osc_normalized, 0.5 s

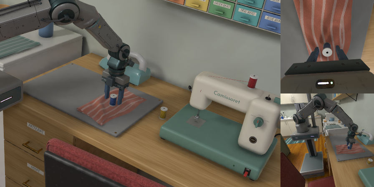R 356 546 44, 0 0 -100, 100 -5 0, 58. Camera 1137 -716 885, -41 78 -47, 84 52 13

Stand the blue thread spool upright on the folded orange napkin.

[-0.046, -0.083, 0.448, 0.000, 0.000, 0.000, -0.45]
